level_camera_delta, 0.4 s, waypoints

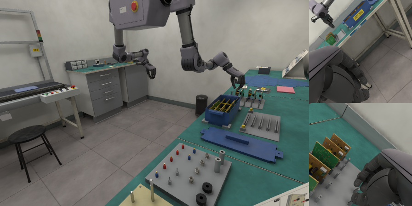R 542 308 1013, 5 100 -4, 83 -6 -56, 11, tips 14 34 125, 22 60 126, 5 60 125, -11 40 66, -27 38 60. L -47 305 1458, 10 99 -2, -69 9 72, 8, tips 15 -35 124, 21 -58 125, 5 -58 125, -11 -40 66, -27 -38 59. Base. Camera 427, -2 36 93, 100 6 0

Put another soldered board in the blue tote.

R583502568501502500502t501499500i500500500m500501500r500500499l500500499 L500500500500500500501t500500500i500500500m500500500r500500500l499500500 B500500500
